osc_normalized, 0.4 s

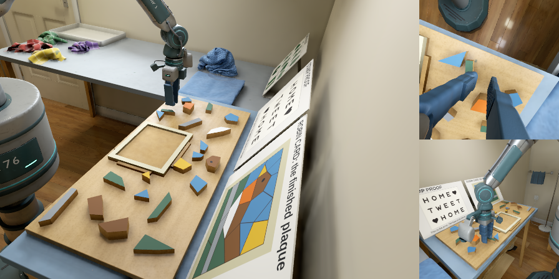R 281 540 57, 0 0 -100, -33 94 0, 24. Camera 887 -199 554, -41 71 -58, 83 55 9

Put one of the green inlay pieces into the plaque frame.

[0.068, -0.126, 0.002, 0.004, 0.003, 0.235, 0.48]
